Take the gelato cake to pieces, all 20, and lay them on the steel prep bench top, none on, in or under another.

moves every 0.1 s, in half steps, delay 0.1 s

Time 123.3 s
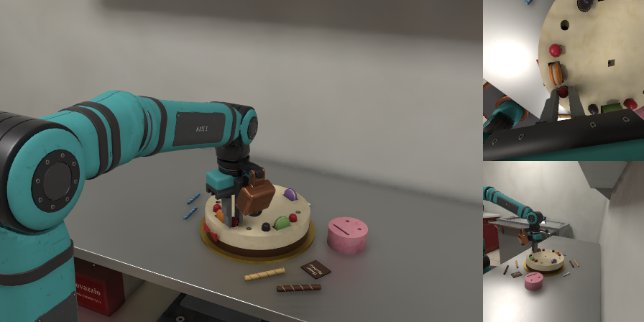C525 R496652499500600500582500557019

R498472499
R498484499
hold
hold
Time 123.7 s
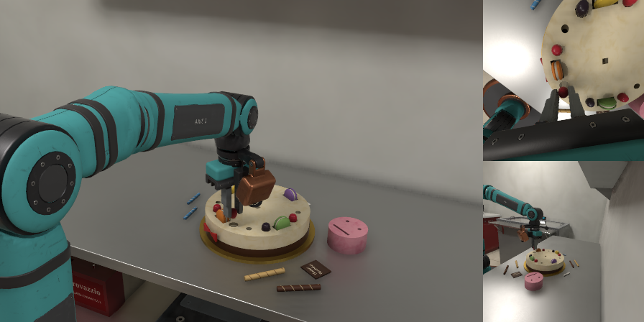C525 R496647499500600500582500557019

hold
R479494478
R455494456
R432506433
R425530426
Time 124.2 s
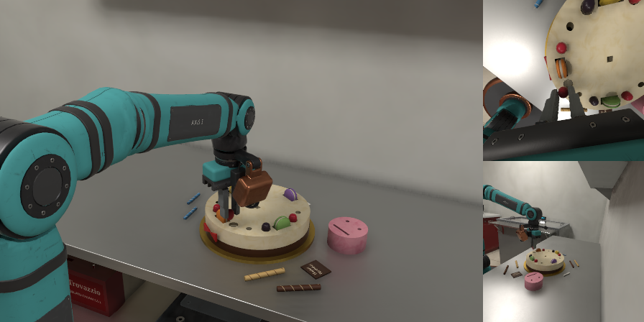C525 R492647494500600500582500557019

R435564435
R453586452
R472586473
R486570488
